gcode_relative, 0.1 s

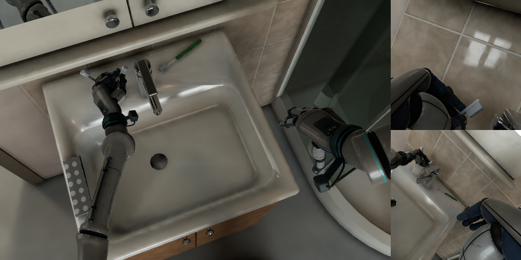R 415 -120 1200, 0 0 -100, 98 17 0, 93, tips 15 -10 122, 21 103 119, 4 105 123, -13 105 119, -28 101 98. L 821 196 985, 73 -60 -33, -68 -66 -31, 1, tips 15 -40 121, 24 -56 121, 6 -56 123, -8 -30 76, -18 -32 68. Camera 231 169 1950, 35 -12 -93, -32 -95 0

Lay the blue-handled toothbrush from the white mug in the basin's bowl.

T2 G91 G1 X0.0 Y0.0 Z0.0 A0.0 B0.0 C0.0 S0.0
T2 M100 (middle) 0.2 1.2 -0.6
T2 M100 (ring) 0.1 0.4 -1.2
T2 M100 (little) 0.0 0.5 -1.7
